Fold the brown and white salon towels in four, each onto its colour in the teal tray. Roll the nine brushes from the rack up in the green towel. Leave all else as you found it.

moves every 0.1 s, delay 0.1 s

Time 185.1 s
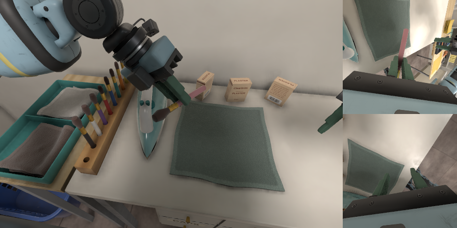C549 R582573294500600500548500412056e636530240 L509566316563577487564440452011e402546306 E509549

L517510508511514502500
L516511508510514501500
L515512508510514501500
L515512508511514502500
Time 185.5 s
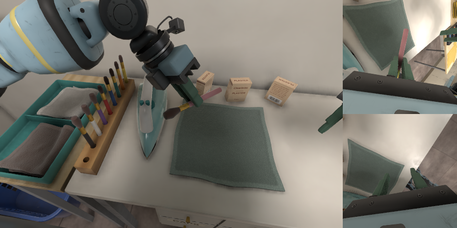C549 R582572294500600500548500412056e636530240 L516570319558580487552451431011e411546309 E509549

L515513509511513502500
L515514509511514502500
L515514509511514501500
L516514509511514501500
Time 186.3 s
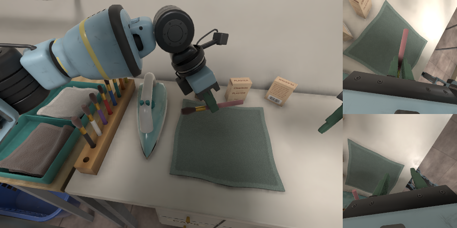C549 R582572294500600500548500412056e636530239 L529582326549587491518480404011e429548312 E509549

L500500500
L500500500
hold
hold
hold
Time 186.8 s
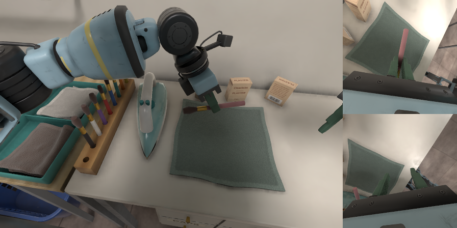C549 R582572294500600500548500412056e636530239 L530583327548587492516482403011e429548312 E509549

L501500500
hold
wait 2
Le499494500
Le497483500
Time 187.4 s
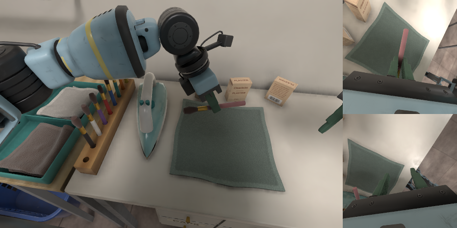C549 R582572294500600500548500412056e636530239 L530583327548587492516482403011e430548312 E509549

L500499500e498476500
Le498474499
Le500473498
Le500473497
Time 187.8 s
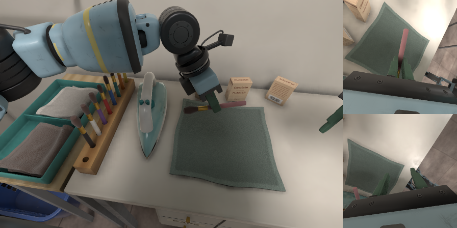C549 R582572293500600500548500412056e636529239 L530582327548587492516482403011e429538312 E509549

Le501475497
Le502481496
hold
hold
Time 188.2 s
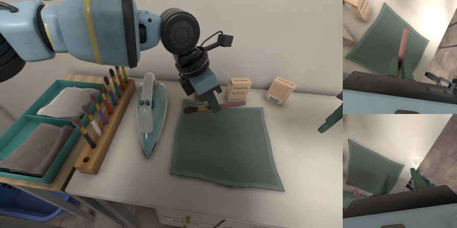C549 R582573294500600500548500413056e636530240 L530583327549587492516482403011e429529311 E509549

hold
hold
L504510501502505500500
L508520502505509500500
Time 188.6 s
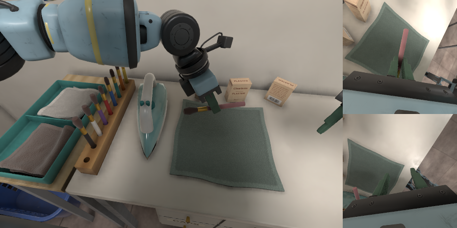C549 R582573294500600500548500413056e636530240 L530583327549587492516482403011e429529311 E509549

L511525503506510500500
L511523504506510500500e513511502
L511523503506511500500e515511502
L510523503506511500500e512513501
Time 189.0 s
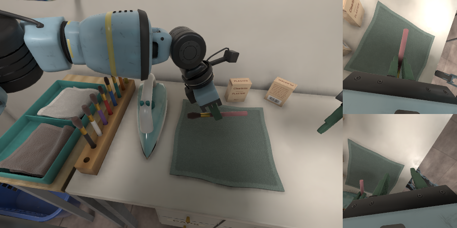C549 R582573294500600500548500412056e636530239 L534592328547588492501490401011e434535312 E509549

L510523503506511500500
L509522503506510500500
L506515501504506500500
hold
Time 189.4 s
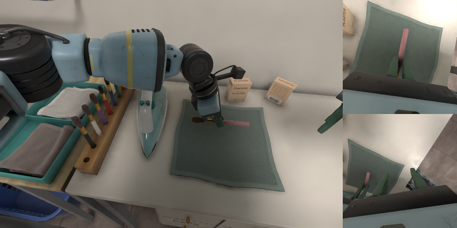C549 R582573294500600500548500412056e636530240 L538603329546589492485498401011e440541312 E509549

hold
hold
L500505500
L500511500
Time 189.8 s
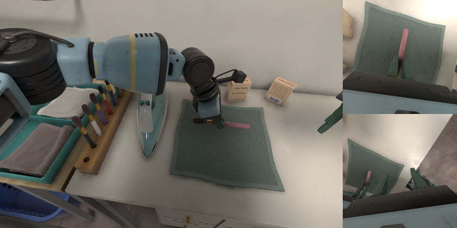C549 R582573294500600500548500413056e636530240 L539604329546589492483500401011e441542312 E509549

L500514500
L500513500
L500513500
L500513500
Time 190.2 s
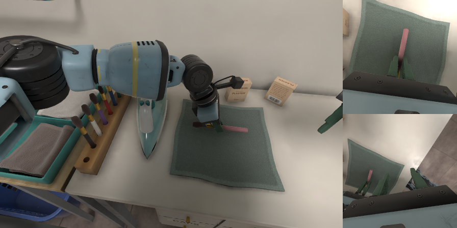C549 R582573294500600500548500412056e636530240 L539609329546589492483500401011e441545312 E509549

L500513500e501504500
L499512500
L500507500
hold
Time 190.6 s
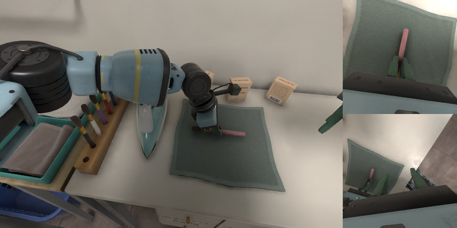C549 R582572294500600500548500412056e636530239 L539614329546588492483500401011e442547312 E509549

hold
hold
L500500500500500500514
L500500500500500500503
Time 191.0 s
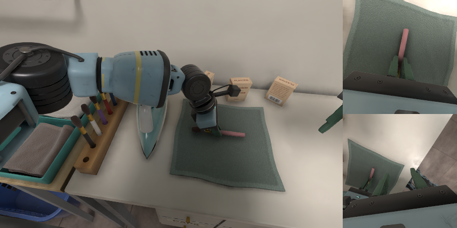C549 R582572294500600500548500412056e636530239 L539614329546589492484500401013e442547312 E509549

L500500500500500500503
hold
hold
hold
L500498500
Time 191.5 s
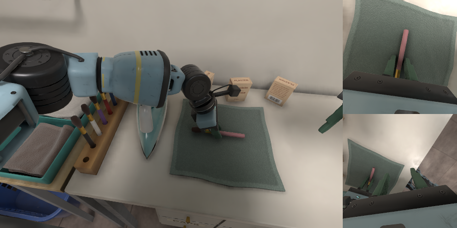C549 R582572294500600500548500412056e636530239 L539614329546588492484500401024e442547312 E509549

L500495500
L500490500500500500504
L500485500
L500480500
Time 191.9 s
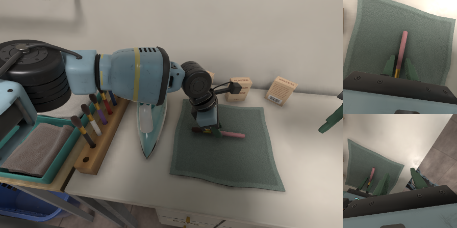C549 R582572294500600500548500412056e636530239 L539611329546589492483500401028e442546312 E509549

L500476500
L500481500e499487500
L500491500
L500498500500500500505
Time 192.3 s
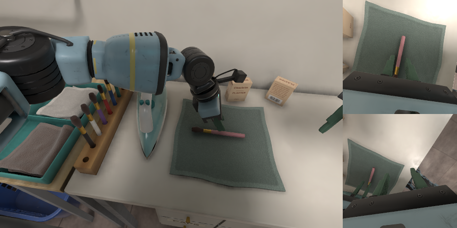C549 R582572294500600500548500412056e636529239 L539603329546588492484500401028e441541312 E509549

hold
L500500500500500500497
hold
hold
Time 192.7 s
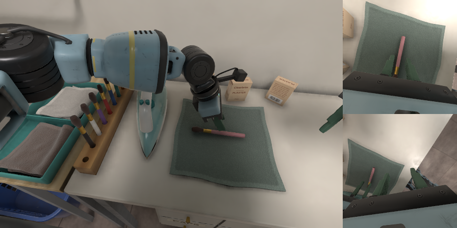C549 R582572294500600500548500412056e636529239 L539602329546588492484500401030e441540312 E509549

L495485505496494500500
L490469510493488500500
L488463512492486500500
L488467509492486500500e489482498
